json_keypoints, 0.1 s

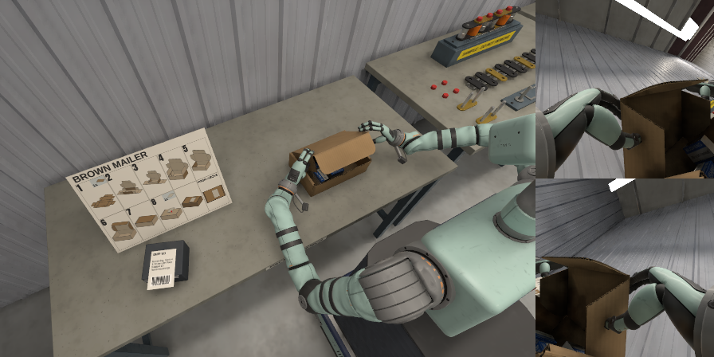R 524 -111 153, 46 84 -30, 21 22 95, 55, tips 12 6 105, 17 73 106, 4 73 106. L 520 119 155, 47 -83 -30, -23 22 -95, 38, tips 12 -14 104, 17 -68 106, 3 -63 105. Base. Camera 60 495 896, 51 -24 -83, -45 -89 -2
{"right": {"points": [469.2, -211.4, 189.0, 516.0, -119.2, 117.5, 532.0, -102.5, 188.9], "thumb": [11.7, 5.7, 104.6], "index": [17.3, 73.4, 105.6], "middle": [3.9, 73.3, 105.7]}, "left": {"points": [463.1, 218.5, 191.6, 513.1, 125.6, 127.5, 526.3, 112.7, 182.7], "thumb": [11.9, -14.4, 104.2], "index": [17.3, -67.7, 105.5], "middle": [3.1, -62.8, 104.7]}, "base": [0.0, 0.0, 0.000]}

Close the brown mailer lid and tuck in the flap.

{"right": {"points": [476.1, -206.6, 225.5, 501.4, -129.9, 130.6, 529.8, -101.7, 184.9], "thumb": [12.6, 9.6, 104.7], "index": [17.3, 69.9, 105.6], "middle": [3.8, 69.0, 105.6]}, "left": {"points": [469.8, 212.7, 229.7, 498.1, 136.4, 136.3, 524.3, 110.8, 185.3], "thumb": [13.0, -11.4, 105.2], "index": [17.3, -66.7, 105.5], "middle": [3.1, -66.8, 105.7]}, "base": [0.1, 0.0, 0.000]}
